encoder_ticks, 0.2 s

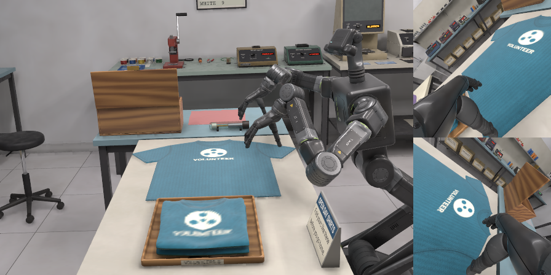R joints 101 59 -74 129 -114 96 -105, 455 -221 151, -1 0 -100, 99 -16 0, 96, tips 15 -12 123, 21 106 124, 4 106 125, -13 107 122, -28 104 102. L joints 65 43 -25 129 59 -113 44, 447 211 163, 0 -1 -100, -99 16 0, 96, tips 15 12 123, 21 -106 124, 4 -106 125, -13 -107 122, -28 -104 102. Torso joints 191. Base. Camera 613 2078 783, 3 -95 -30, -100 -1 -4
3192,2714,1209,3519,747,3136,858,96,15,-12,123,21,106,124,4,106,125,-13,107,122,-28,104,102,2788,2538,1760,3515,2718,766,2543,96,15,12,123,21,-106,124,4,-106,125,-13,-107,122,-28,-104,102,191,0,0,2048

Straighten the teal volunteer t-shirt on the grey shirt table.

3185,2728,1209,3512,746,3117,832,94,15,-5,124,21,99,125,4,99,125,-13,100,122,-28,99,105,2785,2558,1755,3508,2720,784,2544,94,15,5,124,21,-99,125,4,-99,125,-13,-100,122,-28,-99,105,191,0,0,2048
